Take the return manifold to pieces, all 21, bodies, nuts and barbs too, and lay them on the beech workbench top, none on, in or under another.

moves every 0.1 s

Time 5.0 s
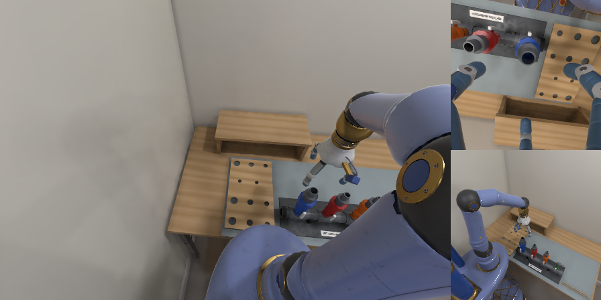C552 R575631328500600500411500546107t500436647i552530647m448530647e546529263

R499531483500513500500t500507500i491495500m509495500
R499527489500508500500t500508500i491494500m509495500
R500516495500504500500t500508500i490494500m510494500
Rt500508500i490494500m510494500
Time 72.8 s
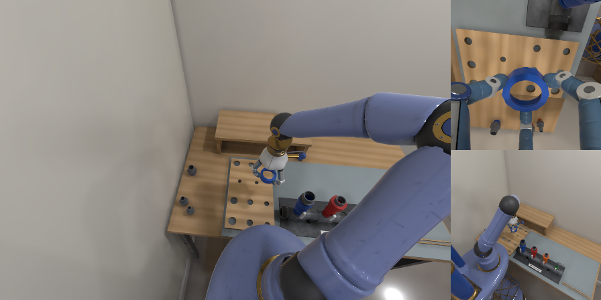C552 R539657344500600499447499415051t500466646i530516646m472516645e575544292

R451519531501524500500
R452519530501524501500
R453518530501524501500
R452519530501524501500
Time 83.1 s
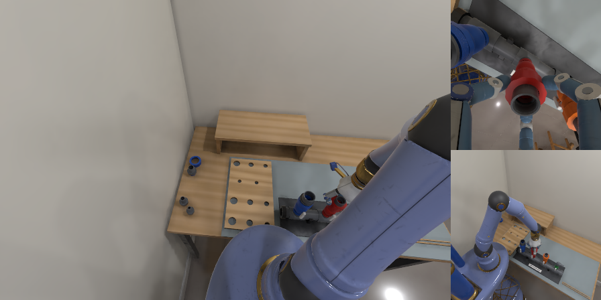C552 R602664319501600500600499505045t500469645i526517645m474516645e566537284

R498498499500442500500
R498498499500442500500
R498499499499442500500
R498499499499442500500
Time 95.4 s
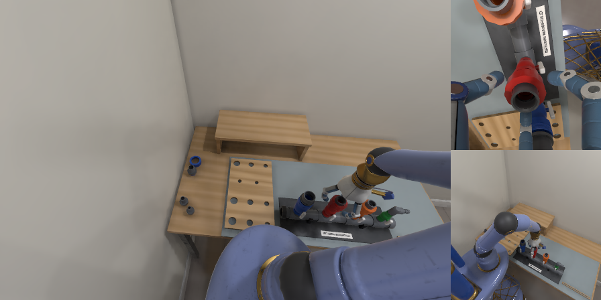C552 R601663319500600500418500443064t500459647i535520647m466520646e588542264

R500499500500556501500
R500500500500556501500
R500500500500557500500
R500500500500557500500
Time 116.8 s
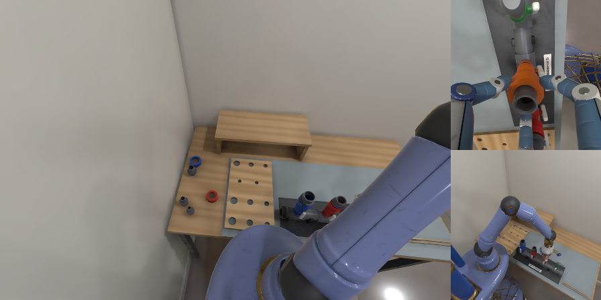C552 R628666317500600500432500426040t500471646i524515646m476514646e577544290

hold
hold
R499499499500477500500e505499492
R499499500500454500500
R499499500499443500500
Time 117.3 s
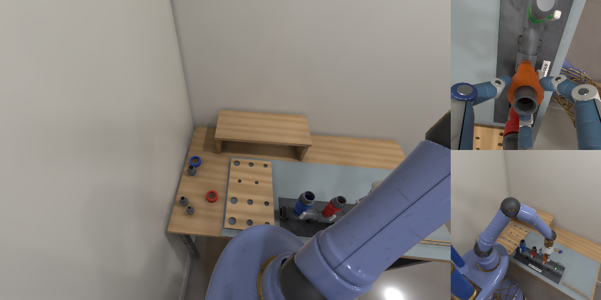C552 R627666317500600500467500406040t500471646i523515646m476513646e579544288

R499499500499442500500i469478479
R499499500500442500500e510500485
R499499500500442500500
R499499500500443500500
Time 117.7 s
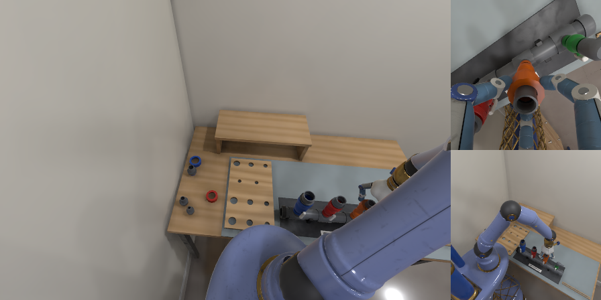C552 R627665317500600500548500412040t500472646i525515646m477514646e582543283

R499499500499443500500
R500499500499443500500
R500499500500442500500e511502485
R499499500500443500500
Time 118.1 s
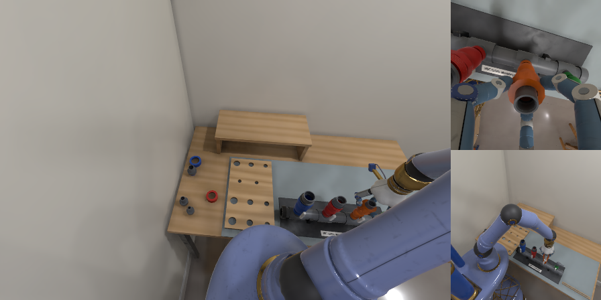C552 R628665316500600500597500476040t500472646i525515646m477515646e586544278

R499499500500443500500t500529486i467478478m533479478
R499499501499443500500
R499499501499443500500e510504486
R499499500500444499500
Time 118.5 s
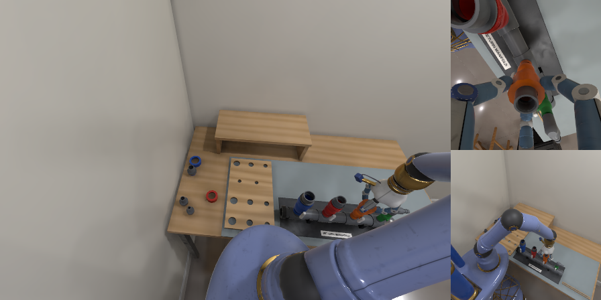C552 R628665317500600500584500555040t500472646i524515646m477515646e590545272

R499499500500444500500
R499499500499443500500
R499499500499443500500e512506484
R498499500500443499500
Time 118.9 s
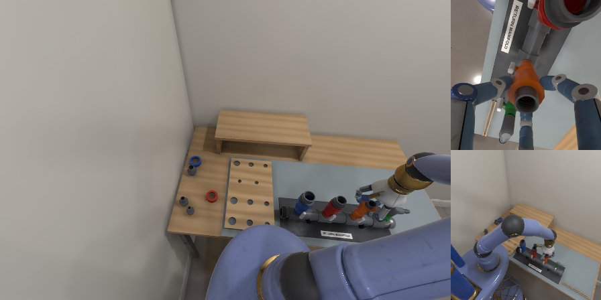C552 R628665316500600500526500596040t500472646i524515646m476514646e595547266

R499499500500444500500
R498499500499443500500
R499499500499443500500e512510483
R498499500500443500500
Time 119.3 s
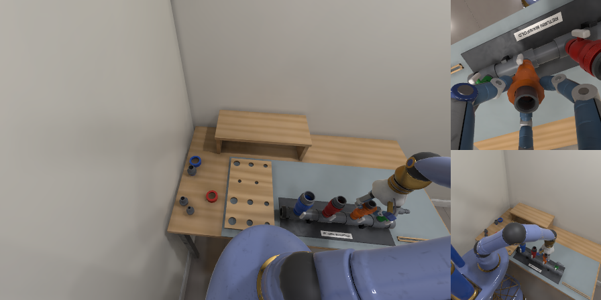C552 R628665317500600500439500579040t500472646i524515646m476514646e599551260

R499499500500443500500
R499499500500443499500e512512484
R499499499500444499500
R499499499500444500500
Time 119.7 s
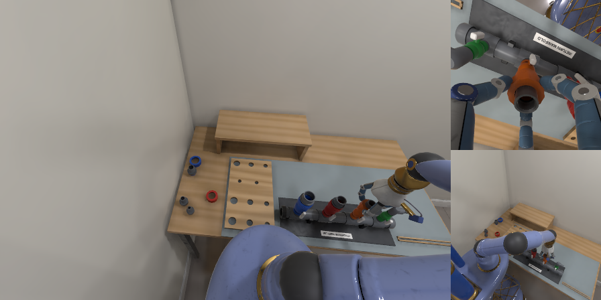C552 R628665317500600500400500509040t500472646i524515646m476514646e605556253

R499499499499443500500e512516485
R499499499499443499500
R499499499500443499500
R499499499500443500500e512517486
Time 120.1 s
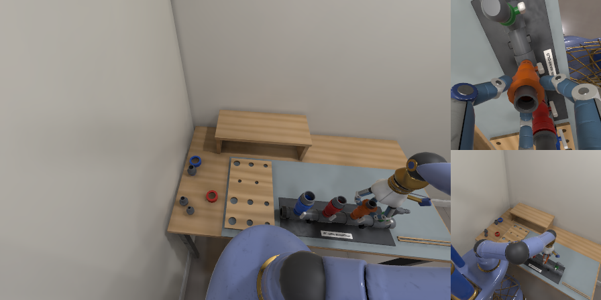C552 R627665317500600500426500433040t500472647i524514646m477514646e609562248

R500499500499447500500t500522490i474483485m526484485
R500499500500466500500t500508497i490494496m509494496
Rt500499500i500500501m499500500
R500499500500498500500t500499500i501500500m499501500
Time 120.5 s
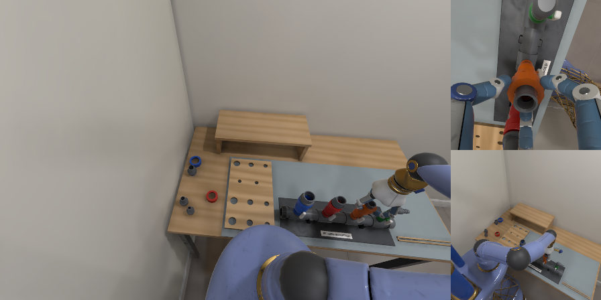C552 R627665317500600500459500409043t500470647i526516647m475514647e612567245

Rt500499500i501501500m499501500
Rt500499500i502501500m499501500
Rt500495500i504502500m495503500
Rt500492500i507503500m493504500
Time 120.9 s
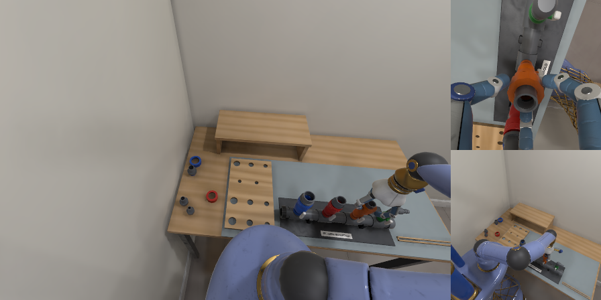C552 R628665317500600500459500409048t500468647i528517647m473516647e612567245

Rt500494500i505502500
hold
hold
hold
R500500500500504500500
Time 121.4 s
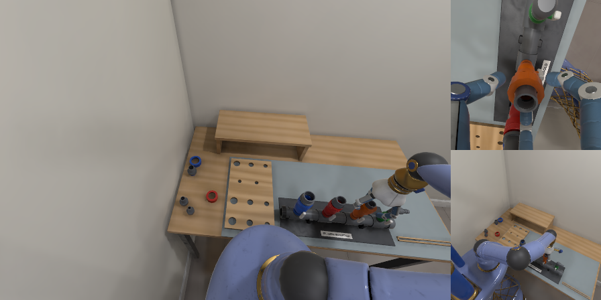C552 R628665317500600500459500409060t500462647i532519647m467519647e612567245

R500500500500523500500
R499500500501543500500e492488507
R499499500501555500500
R500499499500557500500
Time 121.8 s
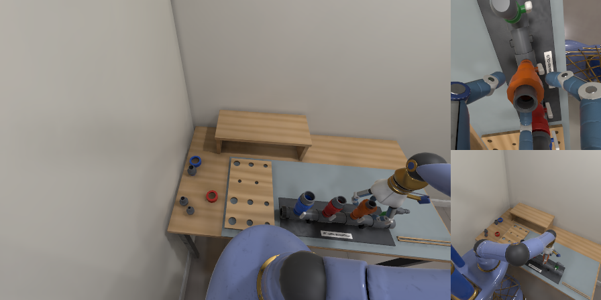C552 R627665317500600500419500441060t500462647i532519647m467519647e609563248

R501500500500557501500e489485513
R500500501501557501500
R500499500501557500500
R499499500500557500500e489486514
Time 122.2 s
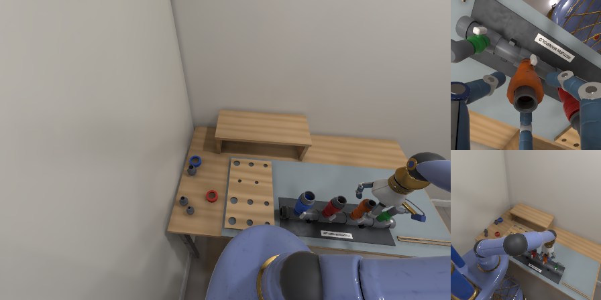C552 R627664317500600500402500520060t500462647i532519647m467519647e604556254

R499500500500557501500
R500500500501557501500
R501499500501557500500
R500499500500557500500
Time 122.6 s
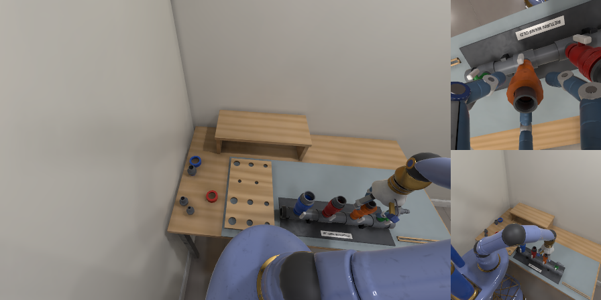C552 R627665317500600500449500586060t500462647i532519647m467519647e599551260

R500500500500556501500e489492514
R500500500501557501500
R500500500501557500500
R500499500500556500500
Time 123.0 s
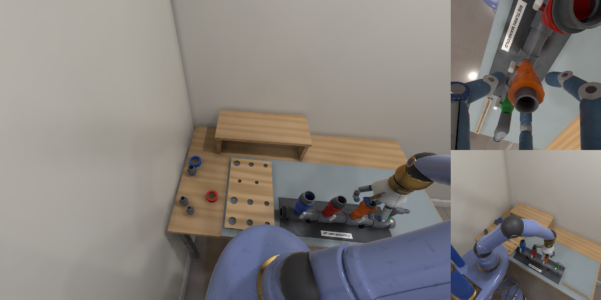C552 R627665317500600500528500596060t500462647i532519647m467519647e594547266

R500499500500557501500e491495513
R500500500501557501500
R500500500501557500500
R500500500500556500500
